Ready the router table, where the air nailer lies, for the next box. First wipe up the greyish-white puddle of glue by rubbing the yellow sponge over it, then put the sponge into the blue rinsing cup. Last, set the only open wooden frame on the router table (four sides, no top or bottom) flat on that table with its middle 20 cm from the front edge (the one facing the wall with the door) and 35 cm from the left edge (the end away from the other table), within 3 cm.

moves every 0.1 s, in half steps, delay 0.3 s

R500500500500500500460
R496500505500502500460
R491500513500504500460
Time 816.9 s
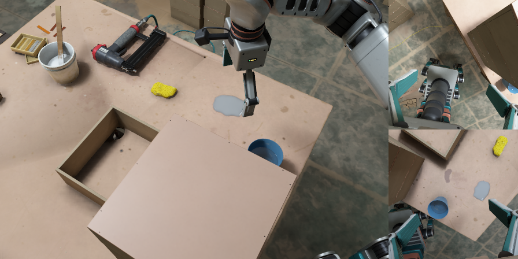C558 R520665382500600500476500597144e585640418 L545640255500600500476500597144e577591178

R479500527500510500460
R464500544500516500471
R448500561500524500500
R438498574500530500500
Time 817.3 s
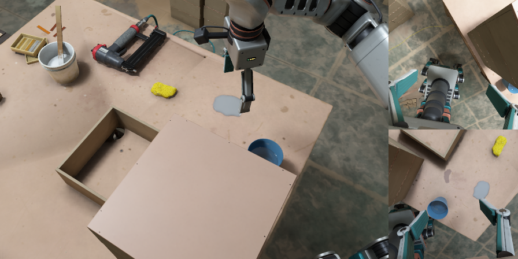C558 R520665383500600500478500597104e585640418 L545640255500600500476500597144e577591178

R426494586500534500500
R419490598501538502500
R415488605503540501500
R416486607503542501500
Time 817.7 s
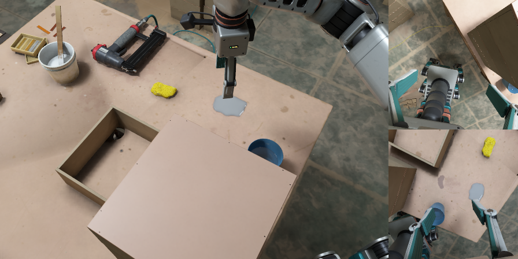C558 R512665392500600499490501599085e582640417 L545640255500600500476500597144e577591178

R418486606503540501500
R422490601504540502500e442454461 Le500500500
R431492593504536502500e446452458
R440490582504532502500e446452456
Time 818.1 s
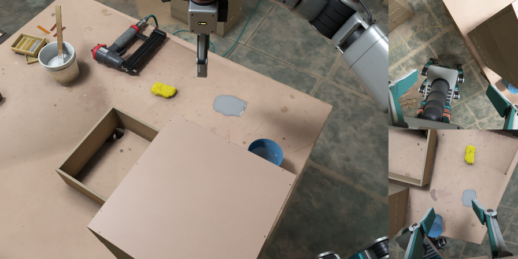C558 R499663407501600499511501599085e575636414 L545640255500600500476500597144e577591178

R451488566504526502500e454458456
R462488549504520502500e461466461
R474492533
hold
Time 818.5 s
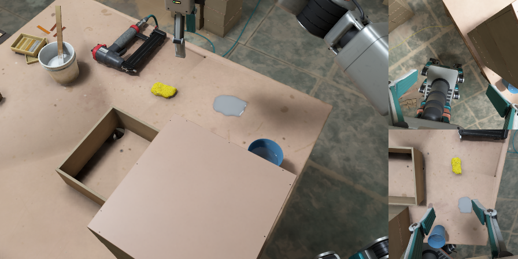C558 R489662421502600499529501596085e566629407 L545640255500600500476500597144e577591178

hold
R497500502501502502500
hold
hold
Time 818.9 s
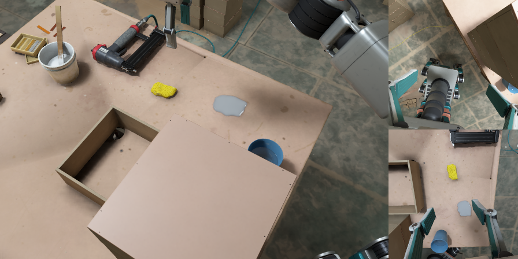C558 R485661427501600499536500593085e560624402 L545639255500600500476500597144e577591178

R500500500
R498506501 L500504500
R496518500e496516500 L497516499e500506500
R496534500e495532503 L497532499e496518498
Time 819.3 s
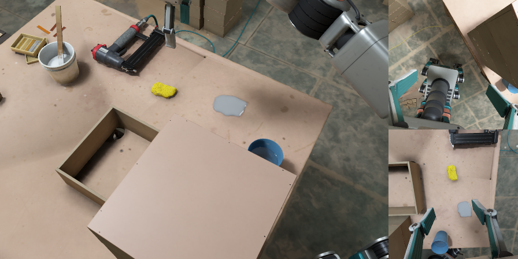C558 R485661427500600500537500593085e560624402 L545640255500600500476500597144e577591178

R496552500501500497500e494552506 L494548499501500497500e492534495
R496566500e495568510 L494562499e483548492
R497576499501500497500e497576514 L494572499501500497500e478556490
R497576499501500497500e498578515 L496574500501500497500e474560488
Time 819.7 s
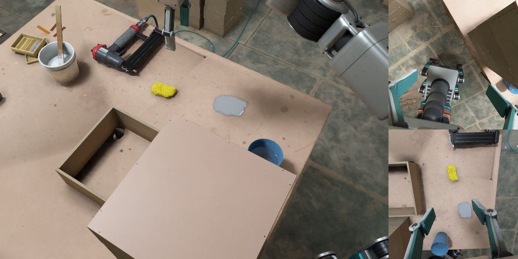C558 R484664427500600500537500593085e559626402 L545643255500600500476500597144e576592178

R499570498e498576515 L497570499e472560489
R499566498e495576515 L497566499e469562489
R499564498e494576513 L497562499e468564490
R498564501e494574513 L497562499501500497500e467564488
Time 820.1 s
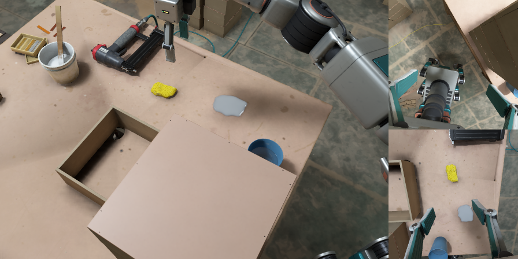C558 R484675427502600500537499593085e559637404 L544653255502600500476500597144e573600177

R500562500501500497500e494572513 L500560500e465562489
R500564500e496572512 L500562500e462564488
R500560500e496568512 L500558500e463560490
R500556500e497562511 L500556500e464558492
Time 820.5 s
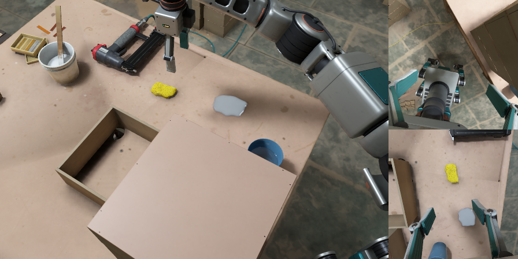C558 R484685427502600501537499593085e558649406 L544663254502600501476500597144e568610175

R501548502e499554510 L501548502e470550493
R502542499e501550509 L503542501e472546494
R503540501498500501500e501548509 L503540501e473546495
R500542500e503550508 L503542501501500502500e473546495
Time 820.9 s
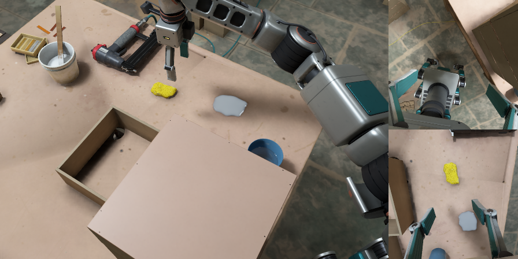C558 R483695427503600501537498593085e558660408 L544672254503600501476500597144e563619173

R497552499499500498500e496552505 L497550499502500499500e467554492
R494564499500500493500e486552500 L491558496501500494500e461564491
R493560497502500492500e479550497 L486554497502500492500e461564494
R494542499e483536496 Le470548497
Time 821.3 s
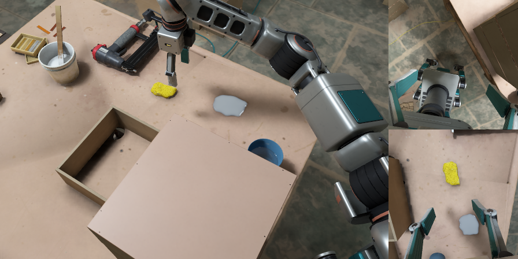C558 R484700427502600501537498593085e558667410 L544678255503600501476500597144e558626172

hold
hold
L502502499
hold
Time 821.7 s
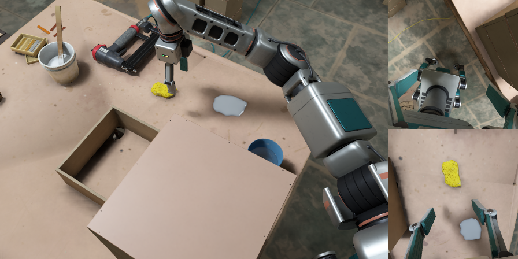C558 R483709427506600501537497593085e556675410 L542686254506600502476500597144e553635171

hold
hold
R498504504500500500485
R490512506
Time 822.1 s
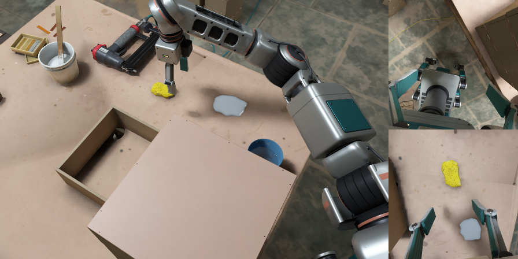C558 R483710427506600501537497593085e556676410 L543687254506600502476500597144e552636171

R480522513
R471528518
R461534524499500503500
R453538530
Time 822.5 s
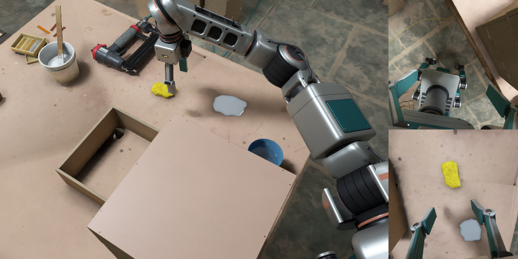C558 R482710427506600501537497593072e555676409 L543686254506600502476500597144e552636171

R449548532499502506500
R451554531500502507500
R458564524
R468568517500502507500
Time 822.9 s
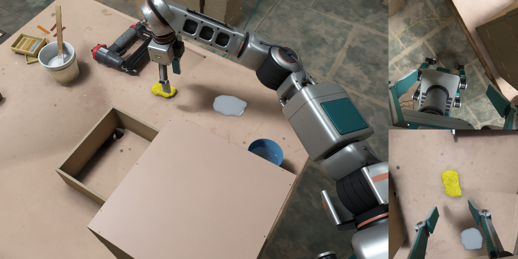C558 R476715431506600501537497593070e550675407 L543686254506600502476500597144e552636171

R477568512
R485564507
R490550504500500504500
R497536502
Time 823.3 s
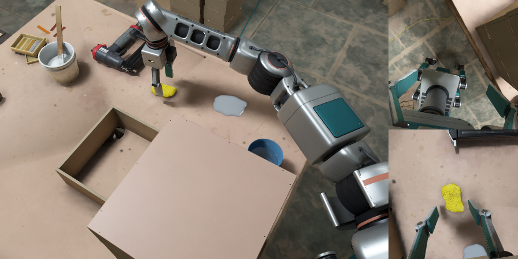C558 R470725434503600500538499593070e545677404 L543687254506600502476500597144e552636171

R498522501
hold
hold
hold
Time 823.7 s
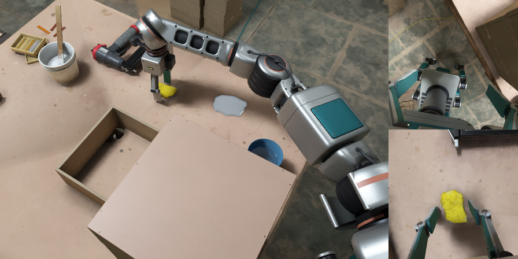C558 R469733435501600500538499593070e545680404 L543687254506600502476500597144e552636171

R500500500
hold
R500500500500500500466
hold
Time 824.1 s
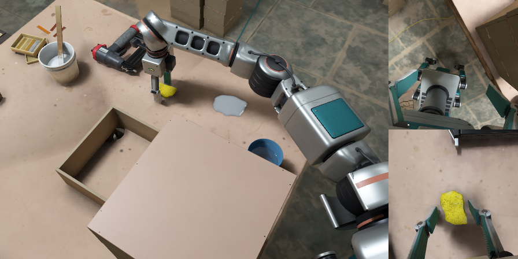C558 R469733435501600500538500593070e546681405 L543687254506600502476500597144e552636171

hold
hold
hold
hold
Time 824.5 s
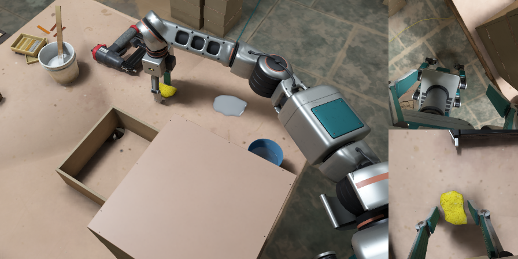C558 R469733435501600500538500593067e546681405 L543687254506600502476500597144e552636171

hold
hold
hold
hold
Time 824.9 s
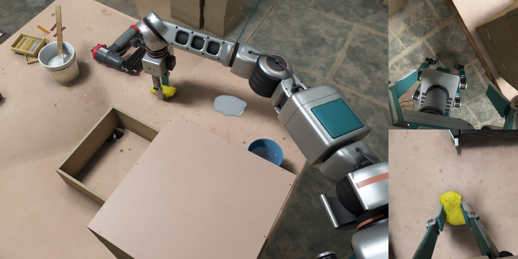C558 R469733435501600500538500593036e546681405 L543687254506600502476500597144e552636171

R500500500500500500490
R500500500500500500490
R500500500500500500490
R500500500500500500490
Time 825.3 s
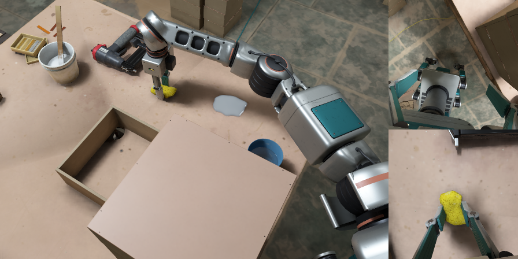C558 R469733435501600500538500593036e546681405 L543687254506600502476500597144e552636171

hold
hold
hold
hold
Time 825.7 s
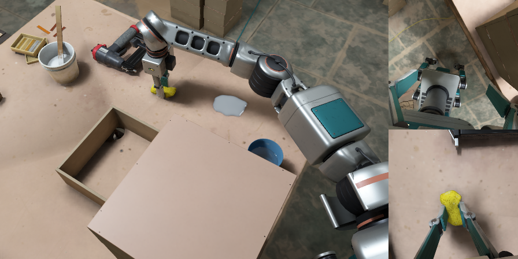C558 R469733435501600500538500593025e546681405 L543687254506600502476500597144e552636171

hold
hold
hold
hold
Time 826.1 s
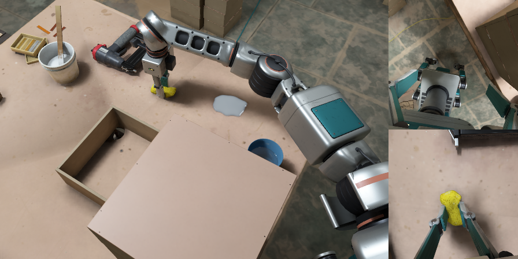C558 R469733435501600500538500593025e546681405 L543687254506600502476500597144e552636171

hold
hold
hold
hold
